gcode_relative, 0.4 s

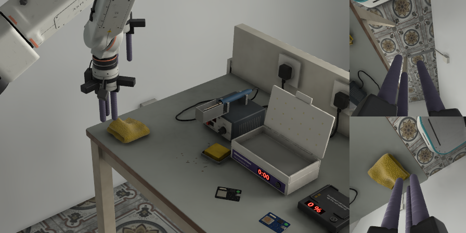R 482 -11 59, 0 0 -100, -99 -17 0, 20. L 647 173 112, 0 0 -100, 7 100 0, 40. Camera -214 -1190 919, 52 66 -54, 79 -62 1

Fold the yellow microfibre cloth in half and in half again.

T1 G91 G1 X18.1 Y-0.3 Z1.5 A-1.0 B-2.6 C-11.3 S31.2
